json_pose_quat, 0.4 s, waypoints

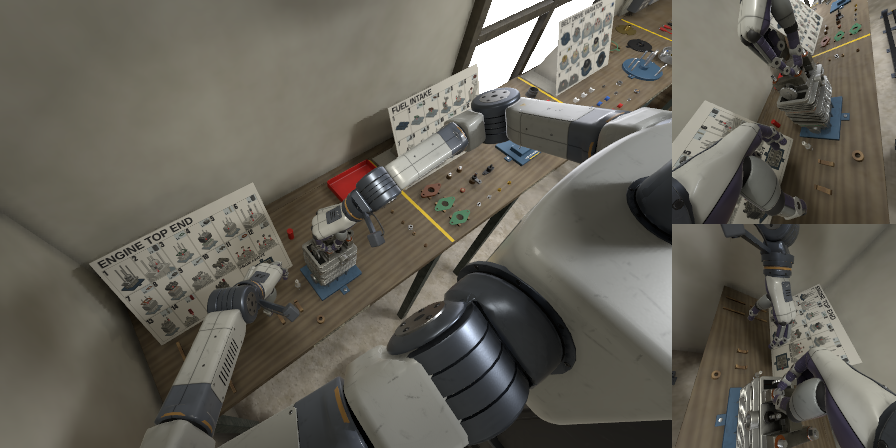R 418 132 231, -1 0 -100, 49 87 0, 0, tips 14 36 125, 16 58 126, 7 45 63, -10 42 56, -21 41 51. L 417 297 169, 0 0 -100, -67 74 0, 81, tips 15 2 124, 24 -95 125, 6 -95 125, -10 -40 66, -21 -39 59. Base. Camera 88 344 950, 44 -31 -84, -58 -82 0
{"right": {"position": [0.418, 0.132, 0.231], "rotation": [0.003, -0.253, -0.967, 0.000], "gripper": 0.000, "thumb": [0.014, 0.036, 0.125], "index": [0.016, 0.058, 0.126], "middle": [0.007, 0.045, 0.063], "ring": [-0.010, 0.042, 0.056], "little": [-0.021, 0.041, 0.051]}, "left": {"position": [0.417, 0.297, 0.169], "rotation": [0.001, -0.359, 0.933, 0.002], "gripper": 0.081, "thumb": [0.015, 0.002, 0.124], "index": [0.024, -0.095, 0.125], "middle": [0.006, -0.095, 0.125], "ring": [-0.010, -0.040, 0.066], "little": [-0.021, -0.039, 0.059]}, "base": [0.000, 0.000, 0.000]}

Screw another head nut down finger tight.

{"right": {"position": [0.419, 0.132, 0.230], "rotation": [0.000, -0.620, -0.784, 0.001], "thumb": [0.017, 0.054, 0.119], "index": [0.019, 0.040, 0.119]}, "left": {"rotation": [0.001, -0.353, 0.935, -0.002], "gripper": 0.082, "thumb": [0.015, 0.002, 0.125], "ring": [-0.010, -0.040, 0.065]}}
